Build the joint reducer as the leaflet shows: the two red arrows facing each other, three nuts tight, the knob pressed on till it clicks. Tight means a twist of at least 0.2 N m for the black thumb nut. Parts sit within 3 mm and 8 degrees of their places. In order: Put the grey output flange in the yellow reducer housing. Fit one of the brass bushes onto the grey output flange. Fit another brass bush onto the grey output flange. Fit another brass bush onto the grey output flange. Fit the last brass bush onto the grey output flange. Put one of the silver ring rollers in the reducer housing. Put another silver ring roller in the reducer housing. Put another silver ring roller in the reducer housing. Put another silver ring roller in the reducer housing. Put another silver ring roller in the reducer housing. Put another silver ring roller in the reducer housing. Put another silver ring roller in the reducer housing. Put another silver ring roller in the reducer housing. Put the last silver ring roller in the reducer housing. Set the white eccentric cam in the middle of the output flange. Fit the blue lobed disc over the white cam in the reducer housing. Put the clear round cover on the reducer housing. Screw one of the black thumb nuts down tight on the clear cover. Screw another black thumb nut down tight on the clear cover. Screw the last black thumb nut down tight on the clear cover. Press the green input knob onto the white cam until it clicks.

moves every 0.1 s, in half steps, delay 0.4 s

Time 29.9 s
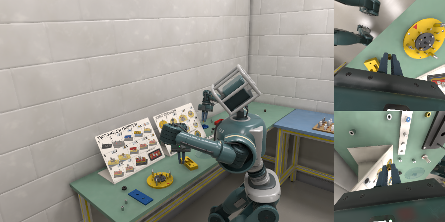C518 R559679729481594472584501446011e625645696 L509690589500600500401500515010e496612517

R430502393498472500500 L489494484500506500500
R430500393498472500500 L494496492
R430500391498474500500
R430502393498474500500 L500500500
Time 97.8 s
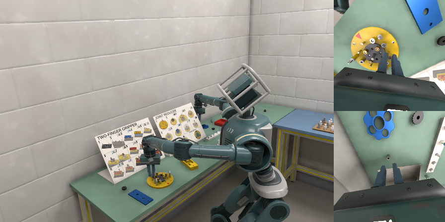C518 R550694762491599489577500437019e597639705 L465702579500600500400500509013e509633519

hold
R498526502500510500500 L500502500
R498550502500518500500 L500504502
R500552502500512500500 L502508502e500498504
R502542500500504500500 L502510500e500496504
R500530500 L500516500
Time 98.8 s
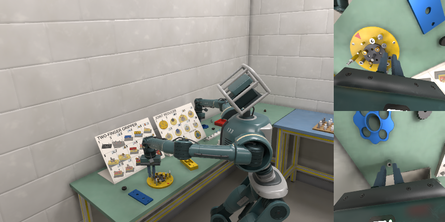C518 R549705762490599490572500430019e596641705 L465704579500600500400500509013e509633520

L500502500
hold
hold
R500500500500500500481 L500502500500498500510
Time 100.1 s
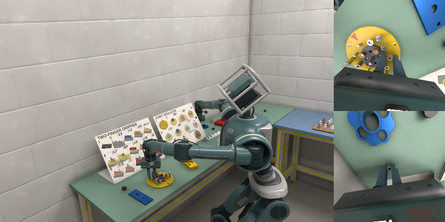C518 R549709762490599490572500430013e595641705 L465708579500600500400500508019e509635520

R502414498 L500460498
R508406492 L502452498
R525422475500496500500 L504448494
R546448456500492500500 L508452488
R566472439498490500500e603492480 L513464479e503472472
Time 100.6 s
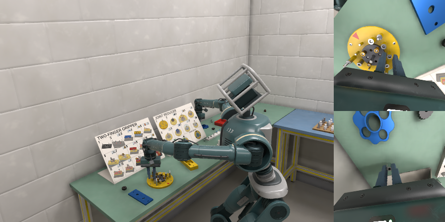C518 R549702762490599490572500430013e596640705 L465705579500600500400500508019e509634520

R573488423498488500500e611496468 L517476471e503474464
R566498403496484500500e610496458 L519484467e504480458
R552500388496482500500e598496452 L519486463e504486456
R521502379498482500500e574498459 L519486463e506484458
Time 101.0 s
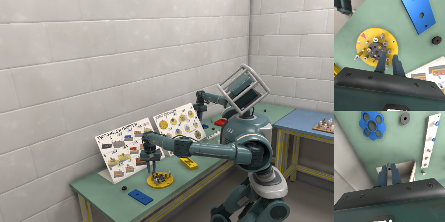C518 R555686757490599491574501432013e608637704 L466695578500600500400500508019e510628517

R493502376498482500500e547498470 L521486463500502498500
R465502379496482500500e520502487 L519488467
R445502384496482500500e494504504 L517490471
R432502391498484500500e469498519 L511492480500500500500
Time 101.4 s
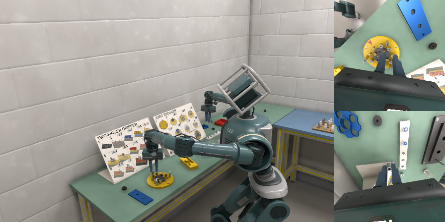C518 R569684737491599490581501441013e632636695 L470690571499600500400499508019e511623508

R426502395498484500500e457500528 L507496486
R424502395498484500500e439504534 L504498492
R424500397498486500500e427504537
R424500399498486500500e415506537
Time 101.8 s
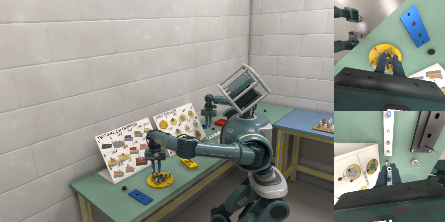C518 R564684711493599489588501452013e638636692 L474687563500600500400500509019e513620499

R424502397498486500500
R424500397498486500500
R426500399498484500500
R426502399498484502500
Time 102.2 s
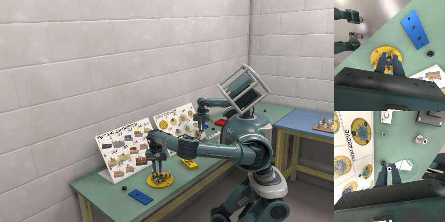C518 R548684688495599488593500463013e625637699 L475687561500600500400500509019e513620497

R426502399500486502500
R426500401500486500500
R426500399498486500500
R426500399498486502500e372504457
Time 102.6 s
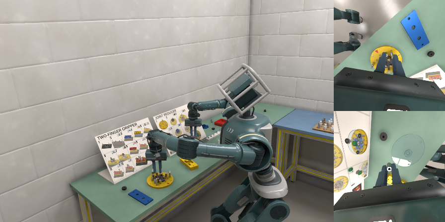C518 R531684665497599487596499474013e600638705 L475687561500600500400500509019e513620497

R426500401500486502500e382498449
R424500401500486502500
R424500401500486502500 L500500500
R424500401500486502500
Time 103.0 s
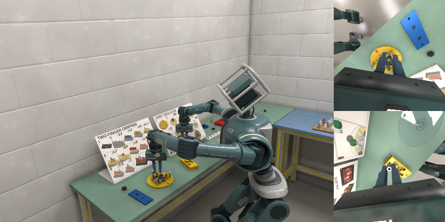C518 R515684642499599486599499484013e570642701 L475687561500600500400500509019e513620497

R426502403498486500500
R432506411498486502500
R439512420500488502500
R447524432500490502500
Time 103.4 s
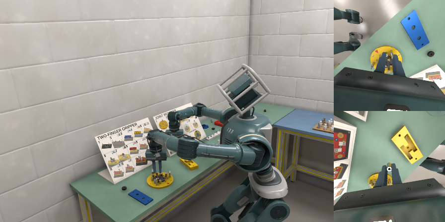C518 R499684620500599487600500495013e544642686 L475687561500600500400500509019e513620497

R458538446500492502500
R475542471
R490538490498498502500
R496522500
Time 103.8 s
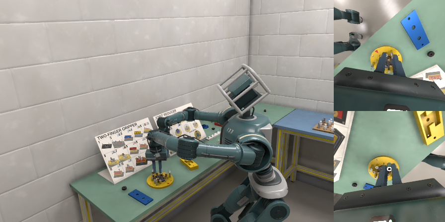C518 R484685599502599486600499505013e528642667 L475687561500600500400500509019e513620497

R498508502500500500500
hold
hold
hold
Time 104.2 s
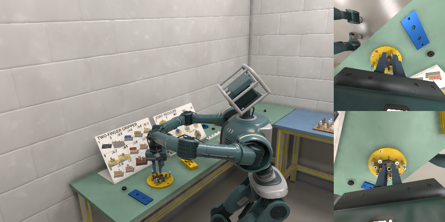C518 R478694591501599486600500509013e524646658 L475687561500600500400500509019e513620497

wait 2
R502518500
R504534500
R502534500
R500524500
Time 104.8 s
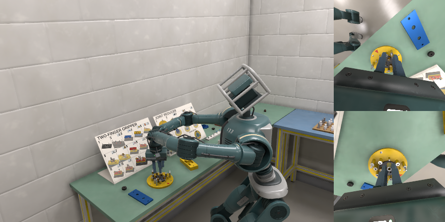C518 R478695591501599486600500509013e524646658 L475687561500600500400500509019e513620497

R500522500
R500522500
R500520500
R500516500
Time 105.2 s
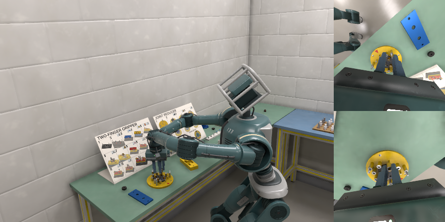C518 R478701591501599486600500509013e524649658 L475687561500600500400500509019e513620497

hold
hold
hold
R502504500500500500510
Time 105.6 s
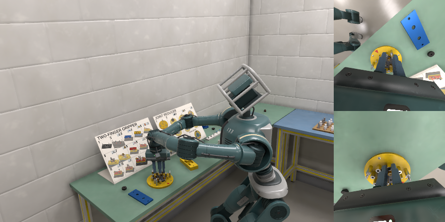C518 R478705591501599486600500509013e524651658 L475687561500600500400500509019e513620497

R502504500500500500506
R500502500
hold
hold
hold
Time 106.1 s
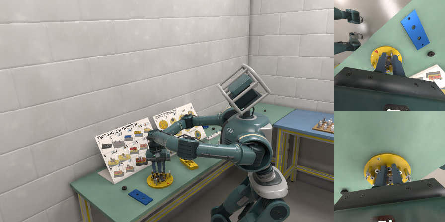C518 R479706591501599486600500509020e524652658 L475687561500600500400500509019e513620497

R500470500
R502440502
R511424516
R521424531502498500500
R536442551
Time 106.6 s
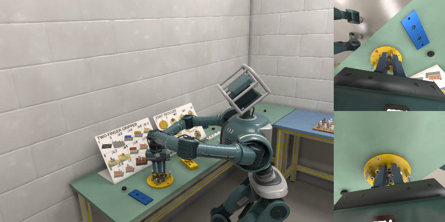C518 R479705591501599486600500509019e524652658 L475687561500600500400500509019e513620497

R551466566502498498500 L500500502
R561482584504496498500 L504500512
R570488593504496500500e567488585 L509500524
R576492601504496500500 L511500536
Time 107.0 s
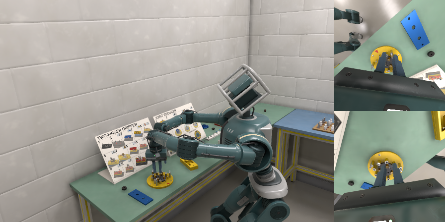C518 R482689596501599487599501510019e525645662 L475687561500600500400500509019e513620497

R578494603506496500500 L516500545
R578496603 L520500555
R576496603504496498500 L520498563
R578494603506496498500 L523500565
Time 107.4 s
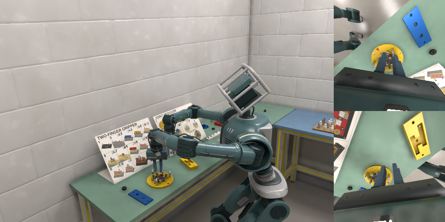C518 R496685615500599489599501513019e537642679 L476687565500600500400500509019e513620499

R578494603506496498500 L523500565e500498556
R576494603504496500500 L521500565e504496558
R576494603504496500500 L520500563
R578494603504496498500 L518500555
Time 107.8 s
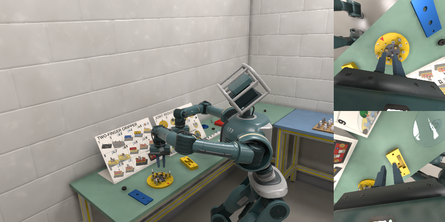C518 R512683638500600493599501515019e559641696 L481687578500600500400500509019e511620508

R576494601506496498500 L516500547
R568494591 L513500538
R557494578504498500500 L511500530
R542496556e561500486 L507500524
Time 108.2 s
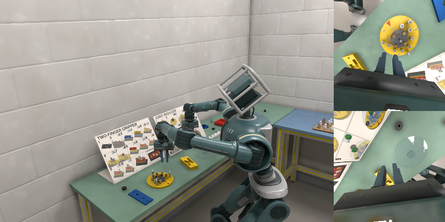C518 R529682661500600496598501518019e587640705 L485687592500600500400500509019e512620520

R527498537502498500500e536504489 L505500516
R513500520e518506495 L502500508
Re504500498
hold
